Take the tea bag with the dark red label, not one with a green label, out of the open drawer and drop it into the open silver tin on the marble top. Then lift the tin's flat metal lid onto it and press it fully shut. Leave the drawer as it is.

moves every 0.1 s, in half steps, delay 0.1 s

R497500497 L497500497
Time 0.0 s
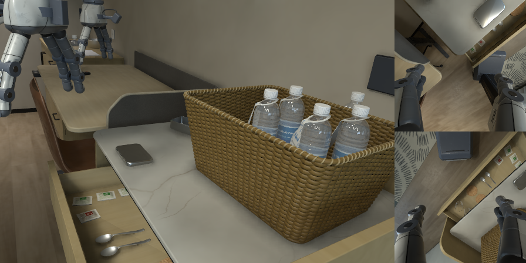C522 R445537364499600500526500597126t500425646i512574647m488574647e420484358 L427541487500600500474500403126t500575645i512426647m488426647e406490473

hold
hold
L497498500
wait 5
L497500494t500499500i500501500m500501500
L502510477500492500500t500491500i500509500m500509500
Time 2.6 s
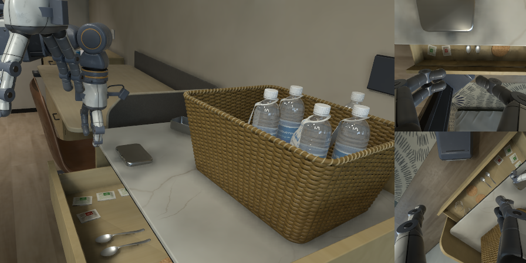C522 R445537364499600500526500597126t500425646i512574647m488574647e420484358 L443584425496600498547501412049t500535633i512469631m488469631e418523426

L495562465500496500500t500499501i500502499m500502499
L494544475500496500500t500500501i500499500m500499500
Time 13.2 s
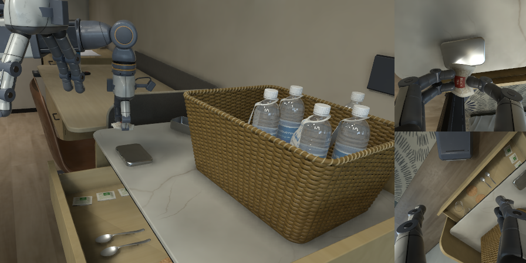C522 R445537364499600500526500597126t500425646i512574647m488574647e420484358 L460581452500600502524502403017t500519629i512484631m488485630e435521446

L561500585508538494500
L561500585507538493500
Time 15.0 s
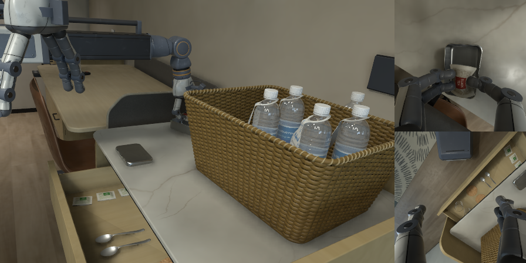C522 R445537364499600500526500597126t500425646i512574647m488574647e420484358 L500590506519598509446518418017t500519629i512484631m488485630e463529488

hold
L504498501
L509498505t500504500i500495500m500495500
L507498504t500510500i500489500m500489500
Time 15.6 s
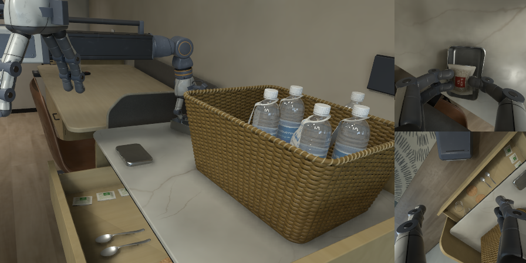C522 R445537364499600500526500597126t500425646i512574647m488574647e420484358 L502590507518598509446518418026t500523629i512480631m488480631e465529489

L496476499
L497480497
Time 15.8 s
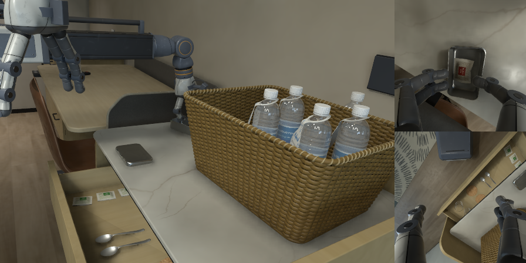C522 R445537364499600500526500597126t500425646i512574647m488574647e420484358 L502588507519598509446518418042t500531631i512471631m488471631e465527489

Lt500500499
L499498499
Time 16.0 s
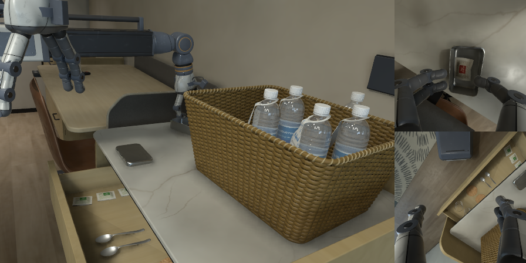C522 R445537364499600500526500597126t500425646i512574647m488574647e420484358 L501587507519598509446518418044t500532631i512470631m488470631e465526489

hold
Lt500500499
hold
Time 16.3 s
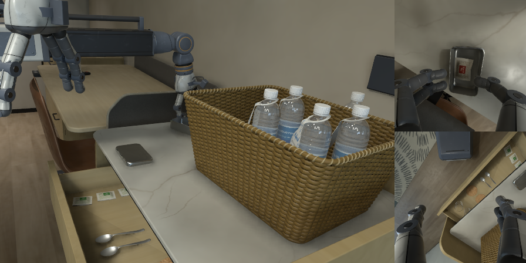C522 R445537364499600500526500597126t500425646i512574647m488574647e420484358 L502587507519598509446518418044t500531629i512470631m488470631e465526489

hold
L499478499t500504504i500492507m500492507
L497460497500498500500t500509512i500484516m500484516
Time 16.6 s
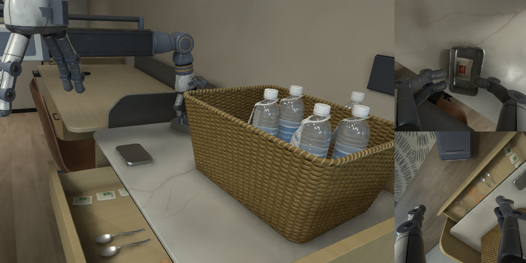C522 R445537364499600500526500597126t500425646i512574647m488574647e420484358 L502586507518598509446518418044t500531629i512470631m488470631e465526489

L491454489500496500500t500522515i500477514m500477514
L484464479500490500500t500526511i500480508m500480508
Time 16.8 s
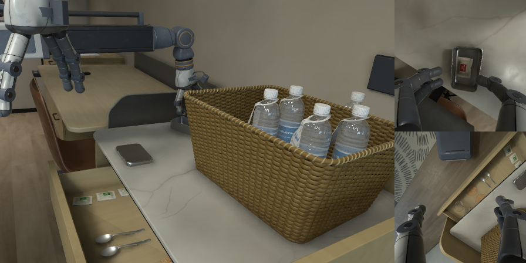C522 R445537364499600500526500597126t500425646i512574647m488574647e420484358 L501581507518598510447518417064t500538638i512457643m488457643e465523489

L470478458497478500500t500527505i500478502m500478502
L459492439494468497500t500519502i500483501m500483501
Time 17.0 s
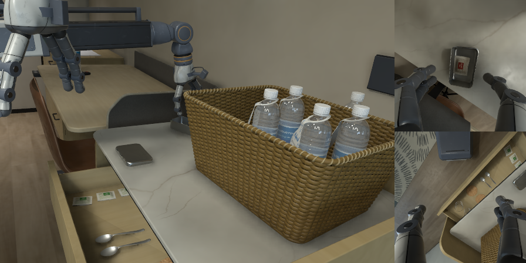C522 R445537364499600500526500597126t500425646i512574647m488574647e420484358 L500578504518598510451518415095t500556646i512444647m488444647e464520487

L450500428494464497500t500513500i500489500
L448504424494462497500t500507499i500493499m500492499
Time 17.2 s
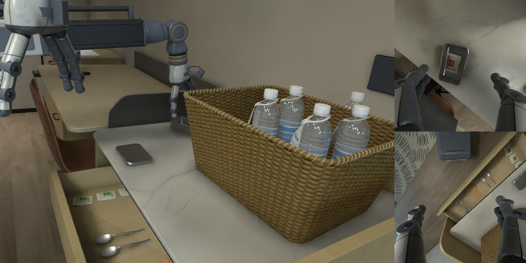C522 R445537364499600500526500597126t500425646i512574647m488574647e420484358 L495578497518598510462516409121t500570647i512431647m488431647e460519482

L450504425493462499500t500504499
L450504425493462499500
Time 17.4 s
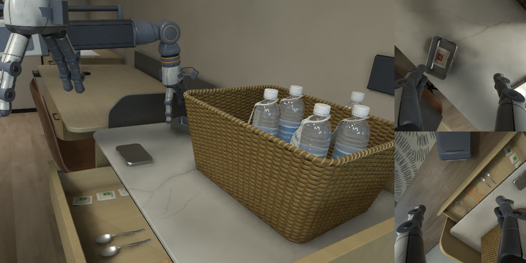C522 R445537364499600500526500597126t500425646i512574647m488574647e420484358 L490578490517598511476515404126t500574646i512428647m488428647e454519474

L450502425494462500500m500499500
L450502425496462499500i500499500
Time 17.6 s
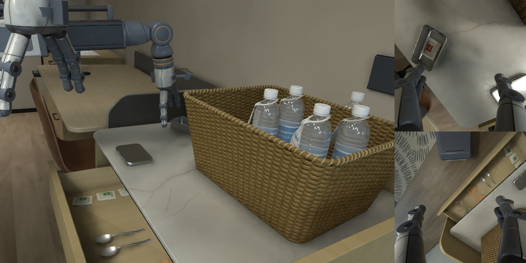C522 R445537364499600500526500597126t500425646i512574647m488574647e420484358 L483579480516598511493512401126t500575646i512427646m488426646e447520464

L450504425494462497500
L450504425493462499500
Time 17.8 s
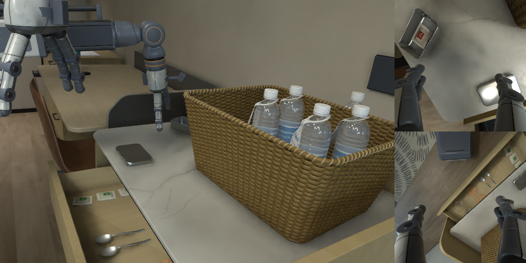C522 R445537364499600500526500597126t500425646i512574647m488574647e420484358 L478580472515598511507510401126t500575645i512426646m488426646e442521457

L450504425493462499500
L450502425493462499500
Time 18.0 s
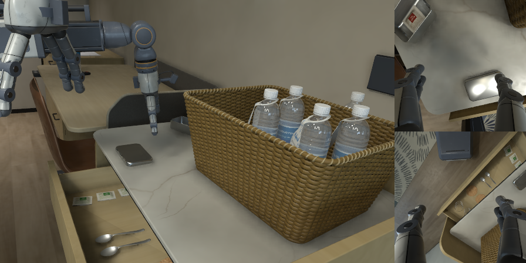C522 R445537364499600500526500597126t500425646i512574647m488574647e420484358 L473580464514598511521508403126t500575645i512426646m488426646e437521450

L451504426494462497500
L454508429494464497500
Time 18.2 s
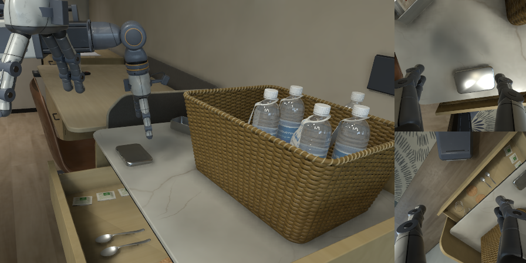C522 R445537364499600500526500597126t500425646i512574647m488574647e420484358 L468580457514598511535505406126t500575645i512426646m488426646e432522444

L460524440494470500500
L470538456494478500500
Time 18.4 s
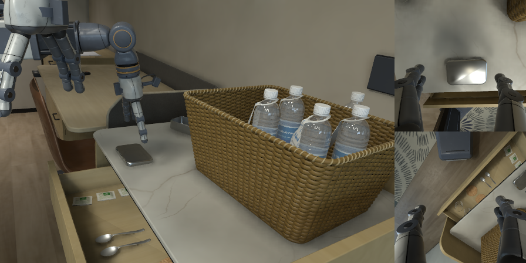C522 R445537364499600500526500597126t500425646i512574647m488574647e420484358 L464582451514598511543504410126t500575645i512426646m488426646e430522441

L482544475497488500500
L490542488
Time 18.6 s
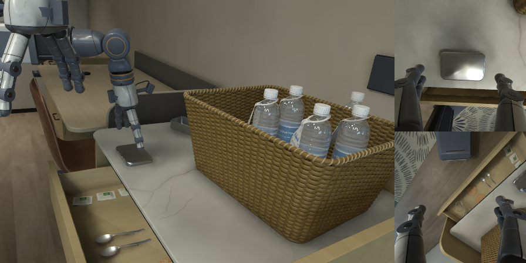C522 R445537364499600500526500597126t500425646i512574647m488574647e420484358 L461588447513599510550503413126t500575645i512426646m488426647e426527436

L496534496
L497522497
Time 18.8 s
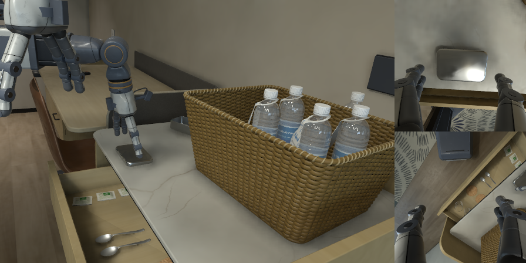C522 R445537364499600500526500597126t500425646i512574647m488574647e420484358 L461592447512599510550503413126t500575645i512426646m488426647e426531436

L499510499
hold
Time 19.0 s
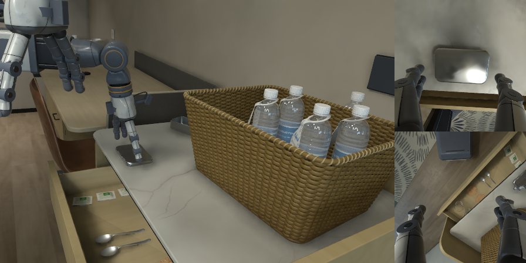C522 R445537364499600500526500597126t500425646i512574647m488574647e420484358 L461593447512599510550503413126t500575645i512426646m488426647e426532436

hold
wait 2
L499502499
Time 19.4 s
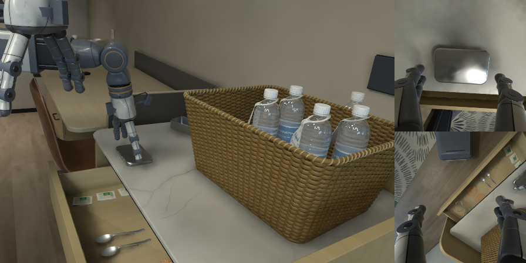C522 R445537364499600500526500597126t500425646i512574647m488574647e420484358 L461593447512599510550502413126t500575645i512426646m488426647e426532436

L500506500
L501508501501498499500
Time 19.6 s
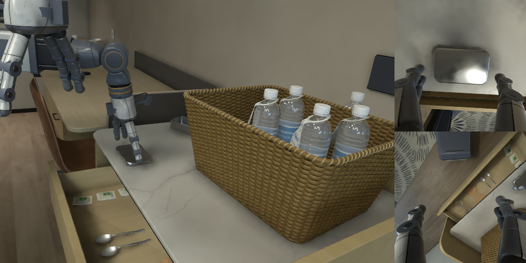C522 R445537364499600500526500597126t500425646i512574647m488574647e420484358 L461593447512599510550502413126t500575645i512426646m488426647e426532436

L501508501
L500510500
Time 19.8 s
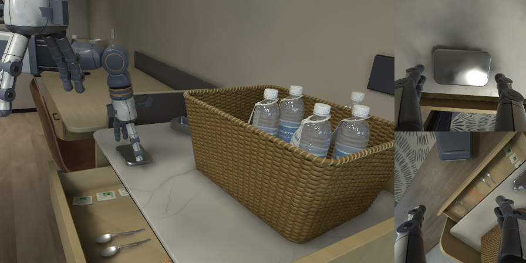C522 R445537364499600500526500597126t500425646i512574647m488574647e420484358 L462594447513599511551503414126t500575645i512426646m488426647e427533436

L499510499
L499510499
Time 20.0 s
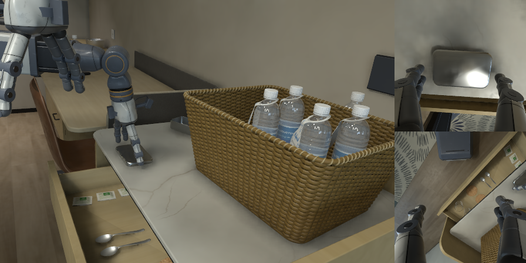C522 R445537364499600500526500597126t500425646i512574647m488574647e420484358 L462596447513599511551503414126t500575645i512426646m488426647e427534436

L499510499
L499510499
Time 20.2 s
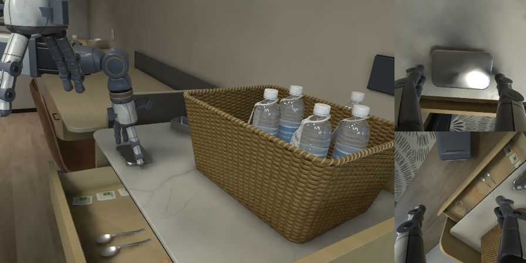C522 R445537364499600500526500597126t500425646i512574647m488574647e420484358 L462597447513599511551503414126t500575645i512426646m488426647e427535436

L497510497
L497510497
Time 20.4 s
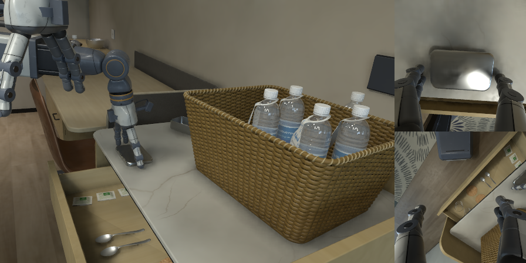C522 R445537364499600500526500597126t500425646i512574647m488574647e420484358 L462598447513599511551503414126t500575645i512426646m488426647e427536436

L499498499
L499498499
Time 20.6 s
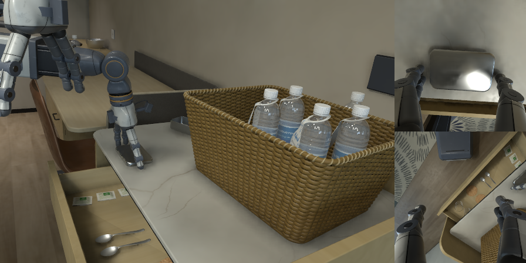C522 R445537364499600500526500597126t500425646i512574647m488574647e420484358 L462598447513599510551502414126t500576645i512426646m488426647e427536437

Lt500499500
hold
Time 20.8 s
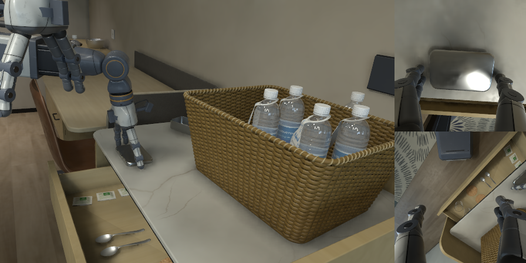C522 R445537364499600500526500597126t500425646i512574647m488574647e420485358 L462598447513599510551502414126t500576645i512426646m488426647e427536437

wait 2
Lt500497500i500502500m500502500
Lt500489500i500511500m500510500
Lt500487500i500512500m500512500
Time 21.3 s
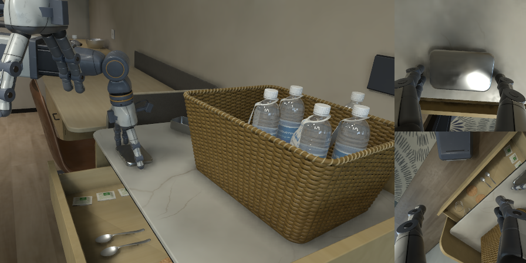C522 R445537364499600500526500597126t500425646i512574647m488574647e420484358 L462598447513599510551502414126t500574645i512428647m488428647e427536436

Lt500487501i500511500m500511500
L497500500t500493501i500499500m500500499
